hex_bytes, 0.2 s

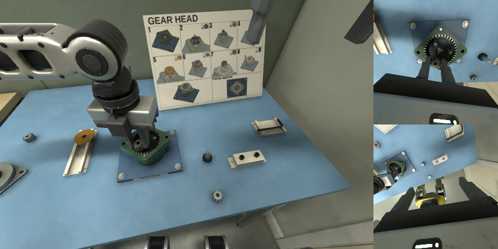R 138 57 194, 0 100 0, 100 0 1, 110. L -115 294 206, 0 100 0, 100 0 -7, 26. Base. Camera 390, 0 75 66, 100 0 0

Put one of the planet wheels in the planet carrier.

8008008008008008000007F680382F800800800DBD800800800
